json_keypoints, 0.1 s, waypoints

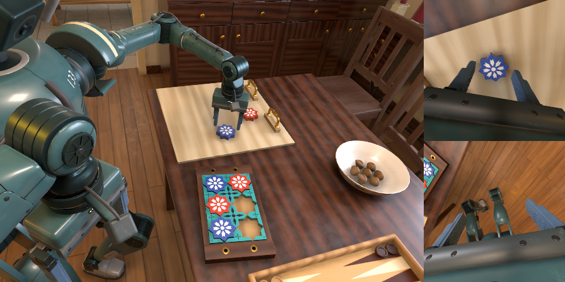R 310 -201 290, 0 0 -100, -18 -98 0, 110. L 402 395 68, 0 0 -100, -100 -6 0, 67. Base. Camera 495 -372 701, -13 72 -68, 97 25 8
{"right": {"points": [309.8, -201.7, 409.8, 321.8, -137.5, 290.0, 298.3, -265.3, 289.6]}, "left": {"points": [402.1, 395.8, 188.5, 359.0, 392.8, 68.3, 446.0, 398.0, 68.6]}, "base": [0.0, 0.0, 0.000]}

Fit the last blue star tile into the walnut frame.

{"right": {"points": [310.0, -201.7, 409.8, 321.5, -137.4, 290.0, 298.8, -265.4, 289.6]}, "left": {"points": [400.0, 409.2, 180.5, 357.1, 406.6, 60.3, 444.0, 412.1, 60.7]}, "base": [-0.4, 0.0, 0.000]}
